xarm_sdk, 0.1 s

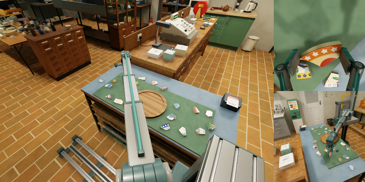R 683 -664 863, 0 0 -100, 56 -83 0, 77. Base. Camera 4 102 1601, 43 -60 -68, -81 -59 0
arm.set_servo_cartesian([683.4, -664.0, 862.6, 179.9, -0.1, 34.3])
arm.set_gripper_position(681)
base.move(0.0, 0.0, 0.0)

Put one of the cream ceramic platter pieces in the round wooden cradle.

arm.set_servo_cartesian([626.3, -657.0, 862.6, 180.1, 0.0, 9.2])
arm.set_gripper_position(630)
